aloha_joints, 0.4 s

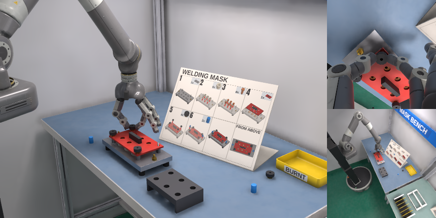R joints -11 46 -36 119 42 38 -12, 494 -158 91, 0 0 -100, 49 -87 0, 19, tips 0 -22 175, 30 96 176, 0 20 177, -30 96 176. Torso joints 892. Base. Camera -533 -1125 685, 73 58 -36, 61 -79 -3
[-0.189, 0.797, -0.626, 2.070, 0.734, 0.659, -0.208, 0.12, 0.000, -0.022, 0.175, 0.030, 0.096, 0.176, 0.000, 0.020, 0.177, -0.030, 0.096, 0.176, 0.892, 0.000, 0.000, 0.000]

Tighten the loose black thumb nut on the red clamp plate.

[-0.256, 0.834, -0.709, 2.067, 0.799, 0.717, 0.070, 0.02, 0.000, 0.005, 0.162, 0.030, 0.096, 0.176, 0.000, -0.019, 0.155, -0.030, 0.095, 0.176, 0.892, 0.000, 0.000, 0.000]
